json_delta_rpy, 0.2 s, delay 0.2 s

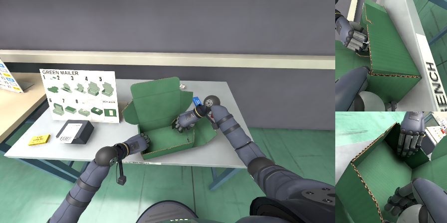R 498 -170 32, 13 4 -99, -7 100 3, 14, tips 15 32 124, 21 61 125, 4 61 125, -12 62 122, -27 64 110. L 452 72 19, 54 6 -84, -20 98 -6, 4, tips 13 -48 122, 21 -66 124, 4 -69 124, -13 -71 121, -27 -73 109. Base. Head -10 48. Camera 125 -14 623, 66 -12 -74, -17 -98 0

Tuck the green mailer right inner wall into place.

{"right": {"position": {"x": -0.4, "y": 3.0, "z": 0.0}, "little": {"little_x": 0.3, "little_y": -0.4, "little_z": -1.0}}, "left": {"grip": 0.00}}
